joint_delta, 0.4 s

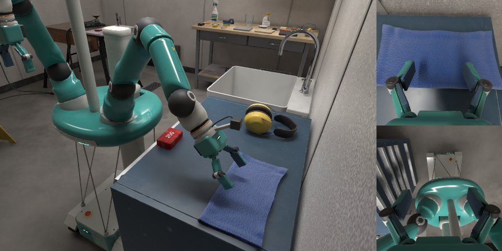R joints -51 30 69 -13 97 51, 365 66 228, 0 0 -100, 0 -100 0, 96. L joints 56 18 87 -68 32 79, 304 781 53, 3 71 -70, 100 -3 0, 85. Torso joints 537. Camera 776 876 491, -76 -38 -53, -46 89 2

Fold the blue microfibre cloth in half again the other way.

R500501499500500500500 L590495400847557126461
